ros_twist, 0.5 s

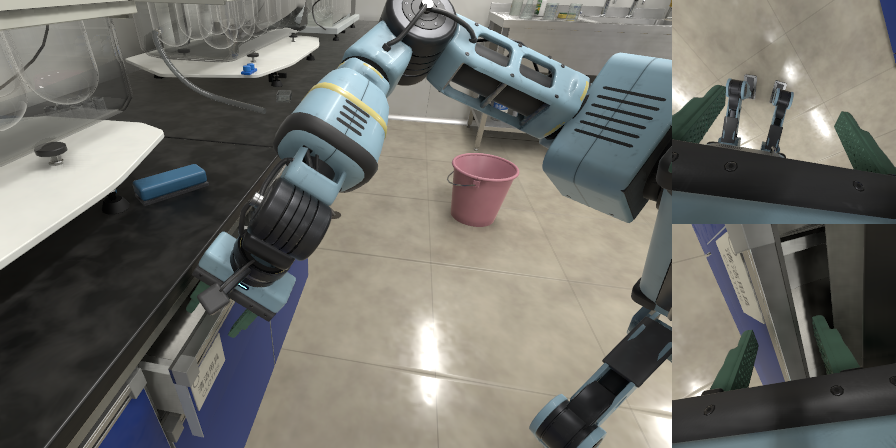R 652 -455 716, 39 -39 -84, 59 -60 55, 56. L 428 -59 1026, 0 0 -100, 0 -100 0, 110. Camera 727 -69 1111, -48 -68 -55, -82 57 2

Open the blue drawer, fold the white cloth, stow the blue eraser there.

right_twist: {linear: {x: 0.001, y: 0.002, z: -0.001}, angular: {x: 0.00, y: 0.00, z: 0.00}}
right_gripper: {position: 0.000}
left_twist: {linear: {x: 0.000, y: 0.000, z: 0.000}, angular: {x: 0.00, y: 0.00, z: 0.00}}
left_gripper: {position: 0.110}
